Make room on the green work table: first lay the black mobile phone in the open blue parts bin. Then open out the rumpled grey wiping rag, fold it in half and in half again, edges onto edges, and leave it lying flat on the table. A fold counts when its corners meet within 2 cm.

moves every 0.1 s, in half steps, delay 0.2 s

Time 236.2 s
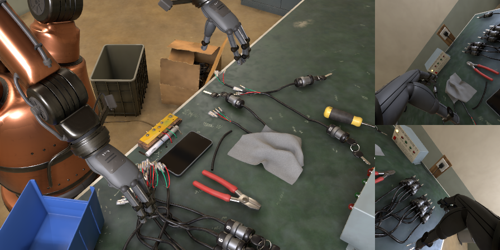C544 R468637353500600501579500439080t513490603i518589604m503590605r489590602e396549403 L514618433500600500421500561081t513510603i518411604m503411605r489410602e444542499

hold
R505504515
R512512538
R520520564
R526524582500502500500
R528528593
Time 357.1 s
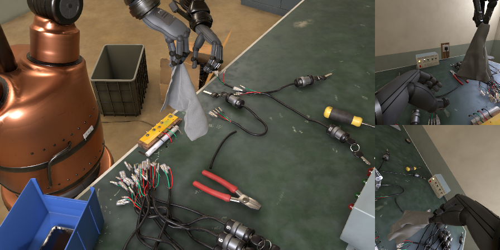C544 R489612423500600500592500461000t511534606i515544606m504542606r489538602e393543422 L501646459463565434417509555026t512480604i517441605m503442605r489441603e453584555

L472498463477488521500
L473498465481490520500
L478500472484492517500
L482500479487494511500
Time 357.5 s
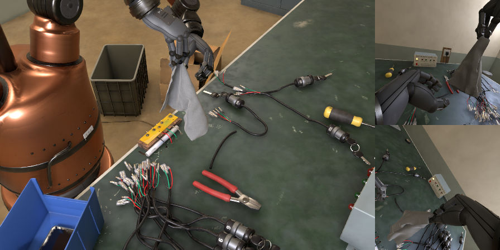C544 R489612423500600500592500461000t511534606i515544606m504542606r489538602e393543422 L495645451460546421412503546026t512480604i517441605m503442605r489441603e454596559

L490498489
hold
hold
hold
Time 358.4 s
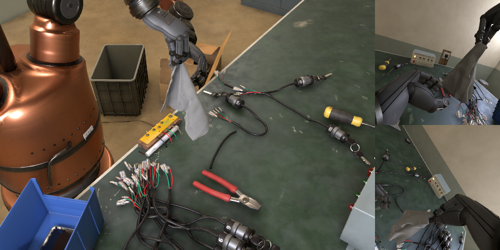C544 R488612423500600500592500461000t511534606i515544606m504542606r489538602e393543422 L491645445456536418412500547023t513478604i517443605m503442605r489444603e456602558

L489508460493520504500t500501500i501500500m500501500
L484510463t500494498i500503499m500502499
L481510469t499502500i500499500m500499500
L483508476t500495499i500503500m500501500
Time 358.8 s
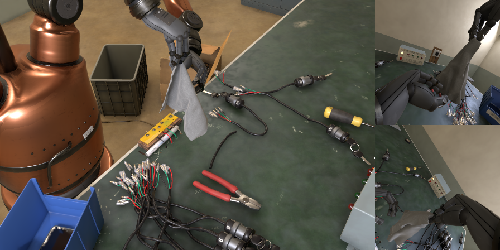C544 R489612423500600500592500461000t511534606i515544606m504542606r489538602e393543422 L489646437445531422419500558017t513474603i518445605m503444605r489446603e464606552

L489504485t501490498i500506499m500503500r500503500
L494502492t501487496i500508498m500504499
Lt499505502i500498501m500501501r500499500
Lt499510503
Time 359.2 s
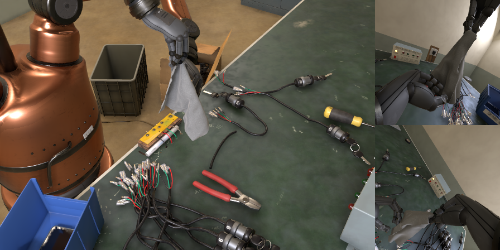C544 R489612423500600500592500461000t511534606i515544606m504542606r489538602e393543422 L486648433445531422419500558008t513468602i518449604m503446605r489447603e465609550

Lm500499501
hold
hold
hold
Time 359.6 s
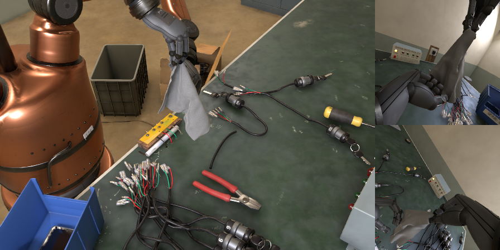C544 R489612423500600500592500461000t511534606i515544606m504542606r489538602e393543422 L486648433445531422419500558016t513474604i518446605m503446605r489445603e465609550

hold
hold
hold
hold
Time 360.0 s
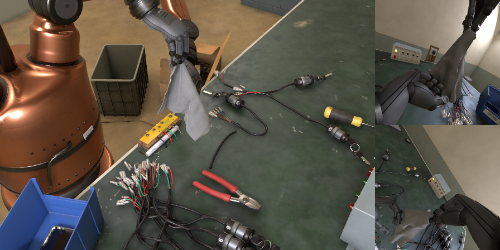C544 R489612423500600500592500461000t511534606i515544606m504542606r489538602e393543422 L486648433445531422419500558017t513475604i518446606m503446605r489445603e465609550

hold
L493500494497486503500
L486498489493472504500
L484496488491470504500
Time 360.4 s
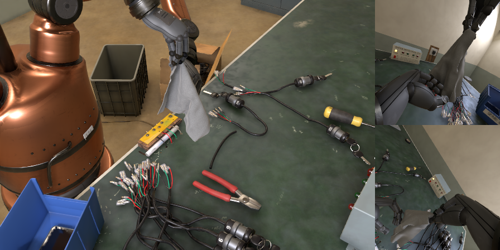C544 R489612423500600500592500461000t511534606i515544606m504542606r489538602e393543422 L486648433446531422418500557017t513475604i518446606m503446605r489445603e464611551

L488496491493474503500
L493498494497484503500
hold
hold
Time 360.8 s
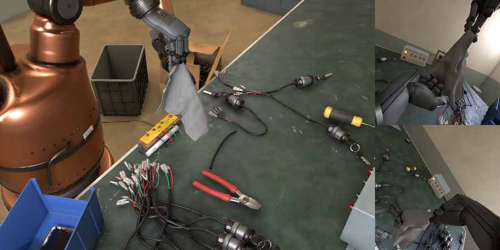C544 R488612423500600500592500461000t511534606i515544606m504542606r489538602e393543422 L483648430462525411408500539017t513475604i518446606m503446605r489445603e458629555

hold
hold
hold
hold
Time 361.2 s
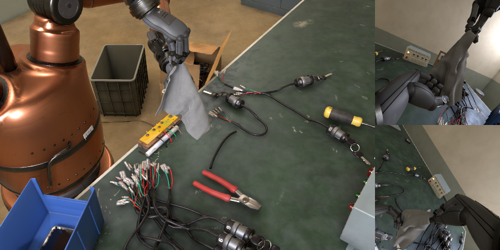C544 R489612423500600500592500461000t511534606i515544606m504542606r489538602e393543422 L483647430462524411408499539017t513475604i518446606m503446605r489445603e458629555

hold
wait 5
L499500496t500495500i500506500m500505500r500506500
L499500494
L499500494t500495500i500506500m500505500r501506500
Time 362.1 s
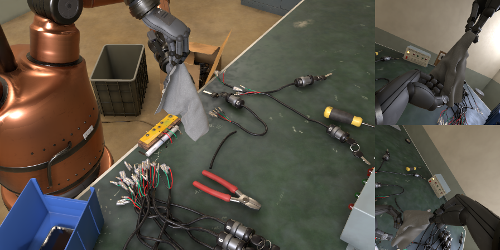C544 R488612423500600500592500461000t511534606i515544606m504542606r489538602e393543422 L483648430462524411408499539017t513475604i518446606m503446605r489445603e458629555

L499500496t500495500i500507500m500505500r501507499
L499500498t500496500i500506500m500505500r500506499
Lt500495500i500507499m500505500r500506500
Lt500495500i500507498m500506500r500505500
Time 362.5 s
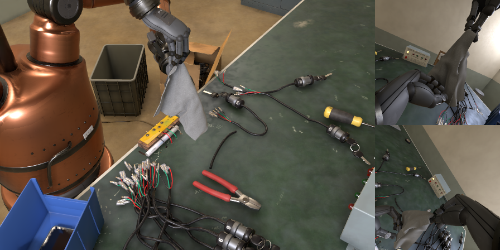C544 R488612423500600500592500461000t511534606i515544606m504542606r489538602e393543422 L483648429462524411408499539004t513469605i518453606m503452606r490453602e459630554

Lt500495500i500506498m500506500r500505500
Lt500494500m500506500r500504500
Lt500493499r500503500
Lt501491497m500503499
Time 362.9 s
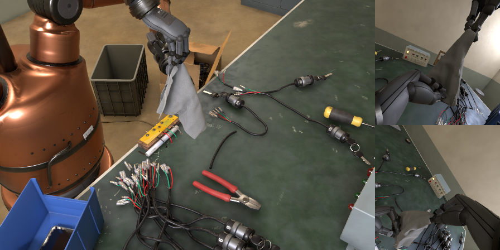C544 R488612423500600500592500461000t511534606i515544606m504542606r489538602e393543422 L483648429462524411408499539000t512466605i518458605m503459606r489460602e459630554

Lt502482494i498509496m501506497
Lt502478491i498512495m501507496
hold
Lt503480492
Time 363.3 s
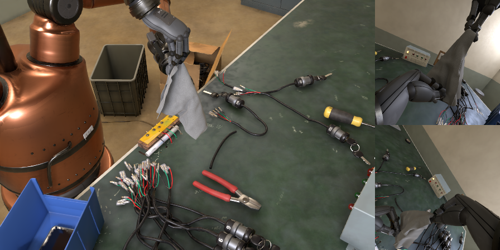C544 R488612423500600500592500461000t511534606i515544606m504542606r489538602e393543422 L483648429462524411408499539000t512463605i517458606m503461606r490462602e459630554

hold
hold
Li499513495
hold
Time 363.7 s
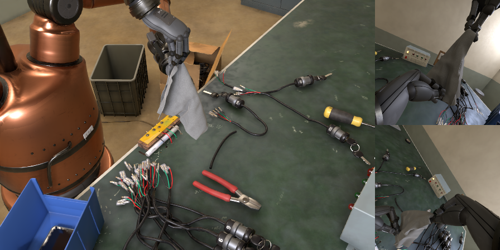C544 R488612423500600500592500461000t511534606i515544606m504542606r489538602e393543422 L483648429462524411408499539000t511462605i517458605m502461606r490462602e459630554

hold
hold
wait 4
R499498498500508500500 L501498504
R499498494500518500500 L504498507t503491496i499505498m501501498r499495501
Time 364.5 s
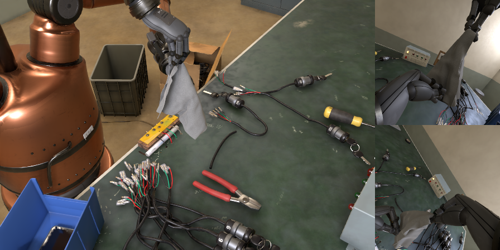C544 R488612423500600500592500461000t511534606i515544606m504542606r489538602e393543422 L483648429462524411408499539000t511461604i519459605m502461606r490462602e459630554

R500500492500524500500 L506498510500498498500t502507500i500493500m500489500r499486501
R498500489500528500500 L508498510t502516500i499484500m501483500r499480500
R496500489500530500500 L508496510t501516500i499484500m501483500r500485500
R498500489498530500500 L507496512500498500500t500516500i499487500m501488500r501493499
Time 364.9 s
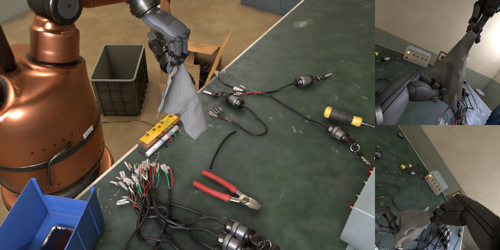C544 R488612421500600500586500449000t511534606i515544606m504542606r489538602e394543425 L484647430463525410407500538000t512463604i519456606m502457605r489454603e458628555

R498500491498530500500 L509496512m501493500r501495499
R498500489500530502500 L509496512502498500500
R498498489500530500500 L512496511502496499500
R496500489500532500500e515510524 L514494509
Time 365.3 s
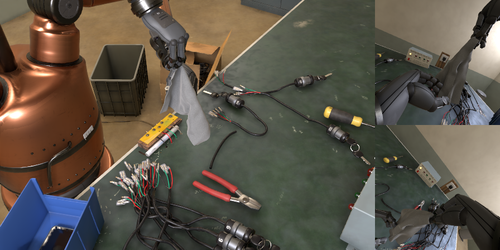C544 R488612419500600500572500431000t511534606i515544606m504542606r489538602e396545429 L486647433464525410407500537026t512480604i518441605m503441605r489442602e457626557

R498498491500532500500e515512524 L517494508502496499500
R498500489498530500500e516514518 L517494506
R499500487498530500500e517514514 L518494500502496500500
R498500489500530500500e519514506 L519494496502496499500
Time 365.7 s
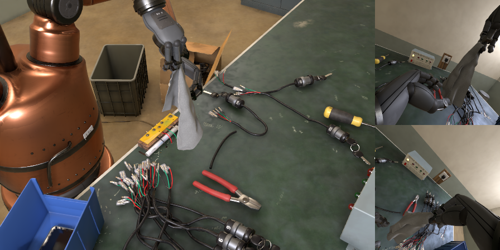C544 R488612417500600500554500416000t511534606i515544606m504542606r489538602e399547434 L490646435467527410406500534028t512481604i518441605m504440606r489440602e457623557

R498498489500530500500m500492496e521516499 L518494494502496499500
R496500489500530502500 L514496493502496499500
R496500489500530502500 L512496491502496499500
R498500489500530500500 L512496491500496498500
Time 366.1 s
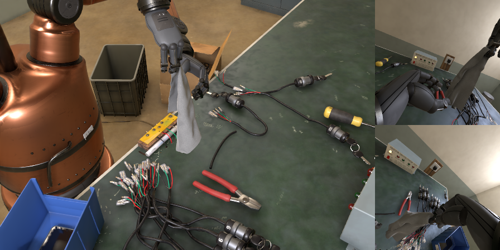C544 R488612414500600500534500406000t511534606i515544606m504542606r489538602e404550434 L494645434470529409405500532028t512481604i518441605m504440606r489440602e459622556

R498500489500530500500e523520491 L511496490500496500500
R498500489500530500500e523520489 L509496490
R499500487500532500500e523522489 L508496492502498500500
R498498489500532500500e523524489 L508496494502498499500
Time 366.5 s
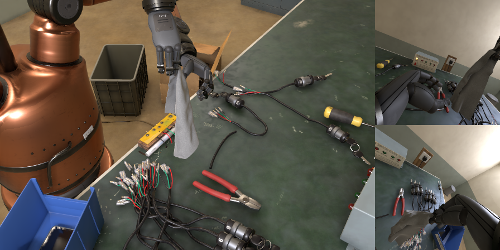C544 R487612412500600500512500401000t511534606i515544606m503542606r489538602e408555434 L496644432472529409404500529028t512481604i518441605m504440606r489440602e461623554

R496500489500530500500e523524491 L508498494
R498500489500526500500e521524490 L506498493500498500500
R499500494500522500500e519522490 L505498495500498500500
R497500493500518500500 L505496495
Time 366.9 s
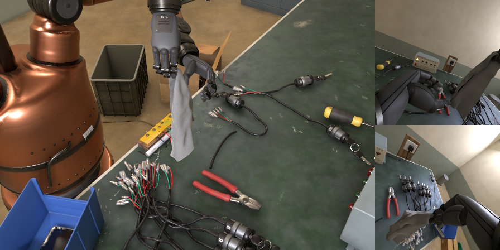C544 R487612410500600500489500401000t511534606i515544606m503542606r489538602e413560432 L498644430473531409404500528028t512481604i518441605m504440606r489440602e462622552

R497500495500510500500
R499498498
hold
hold
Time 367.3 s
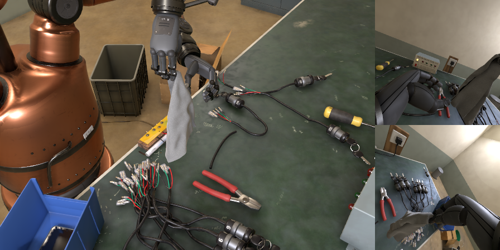C544 R487612409500600500479500402000t511534606i515544606m503542606r489538602e415562431 L499643430474530408404500527028t512481604i518441605m504440606r489440602e463622552

hold
hold
hold
hold
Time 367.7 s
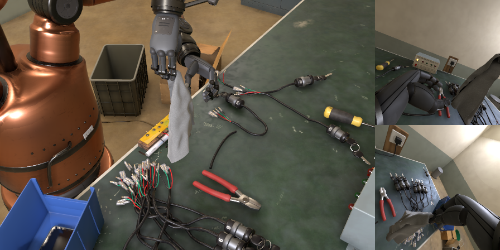C544 R487612409500600500479500402000t511534606i515544606m503542606r489538602e415562431 L499643430474530408404500527028t512481604i518441605m504440606r489440602e463622552

hold
hold
hold
hold
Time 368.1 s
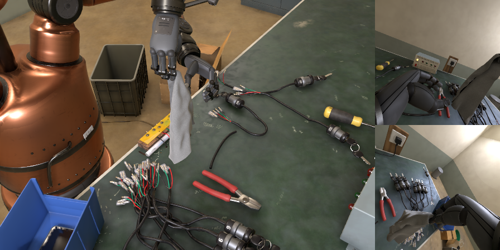C544 R487612409500600500479500402000t511534606i515544606m503542606r489538602e415562431 L499643430474530408404500527028t512481604i518441605m504440606r489440602e463622552

hold
hold
hold
hold
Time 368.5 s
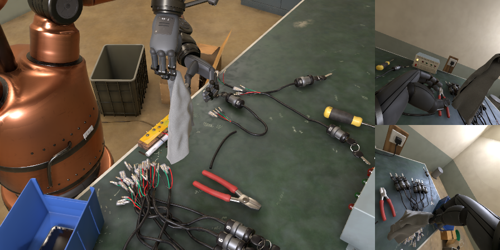C544 R487612409500600500479500402000t511534606i515544606m503542606r489538602e415562431 L499643430474530408404500527028t512481604i518441605m504440606r489440602e463622552

hold
hold
hold
hold
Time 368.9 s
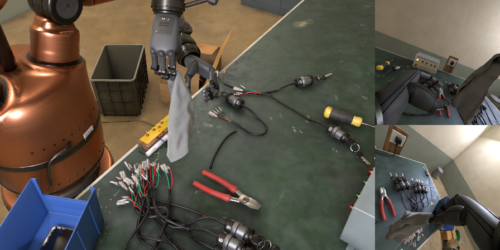C544 R487612409500600500479500402000t511534606i515544606m503542606r489538602e415562431 L499643430474530408404500527028t512481604i518441605m504440606r489440602e463622552

hold
L504502493500510500500t500507500i500493500m500493500r500493500
L511504486500522500500
R500500500 L515506481500528500500
L517504481500530500500
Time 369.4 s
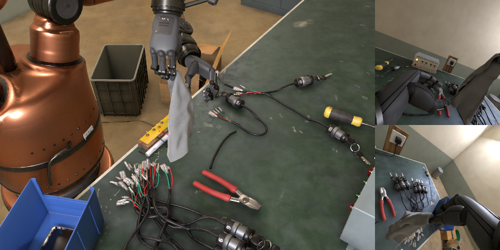C544 R487612409500600500479500402000t511534606i515544606m503542606r489538602e415562431 L500644429469530410405500532034t512484604i518438605m504437606r489437602e466617549

L517504481502532500500
L517504481502532500500
L517504479500532500500e533458436
L515502479500532500500
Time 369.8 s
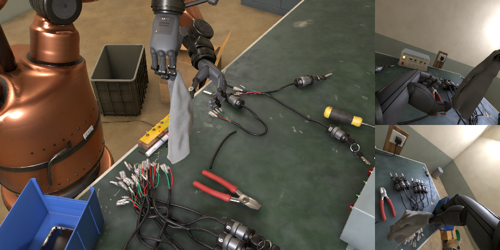C544 R487612409500600500479500402000t511534606i515544606m503542606r489538602e415562431 L503645425449531419415500553042t512488604i518434605m504433606r489433602e474605538

L513502480500532500500
L509504479500532500500
L503504476500532500500
L499504471500532500500
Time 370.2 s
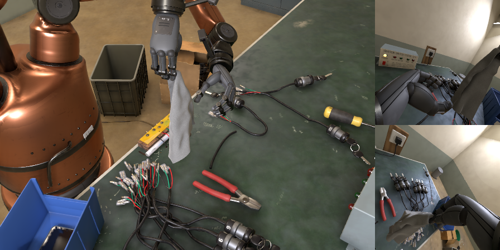C544 R487612409500600500479500402000t511534606i515544606m503542606r489538602e415562431 L505646421432530434430500572042t512488604i518434605m504433606r489433602e480602524

L495504470502532500500
L491504469500528498500
L486504470500516498500
L484504474500506500500
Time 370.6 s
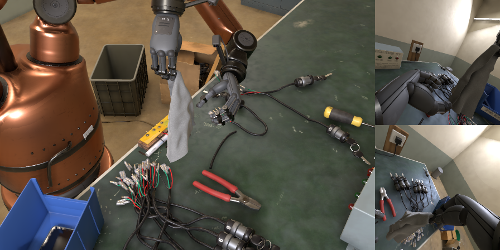C544 R487612409500600500479500402000t511534606i515544606m503542606r489538602e415562431 L504647415418531452449500586042t512488604i518434605m504433606r489433602e484605510

L489502485
L495500495
hold
hold
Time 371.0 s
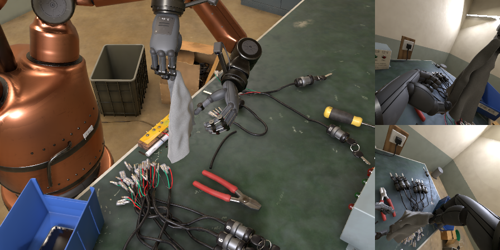C544 R487612409500600500479500402000t511534606i515544606m503542606r489538602e415562431 L502648411416531456454500589042t512488604i518434605m504433606r489433602e485606507

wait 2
L492500498
L486500499
L485498503
L484498507
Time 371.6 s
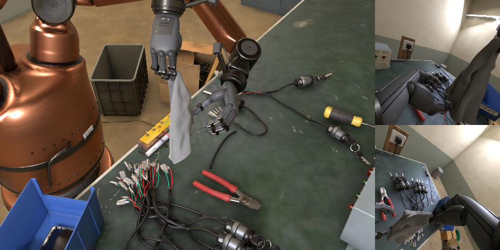C544 R487612409500600500479500402000t511534606i515544606m503542606r489538602e415562431 L501648411416531456454500589042t512488604i518434605m504433606r489433602e484605508

L484500507
L483500504
L481500502
L483498502
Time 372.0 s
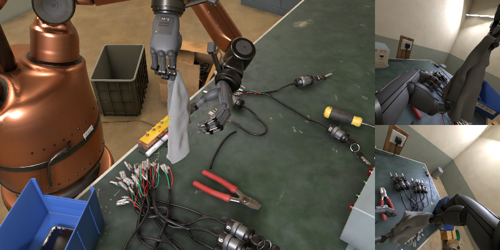C544 R487612409500600500479500402000t511534606i515544606m503542606r489538602e415562431 L498648412416531456454500589042t512488604i518434605m504433606r489433602e484604511

L483498502
L483498502
hold
L496500499
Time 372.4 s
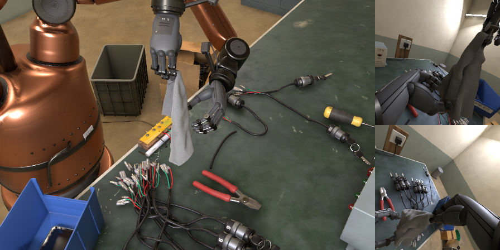C544 R487612409500600500479500402000t511534606i515544606m503542606r489538602e415562431 L494648412416531456454500589042t512488604i518434605m504433606r489433602e483603513

hold
hold
hold
hold
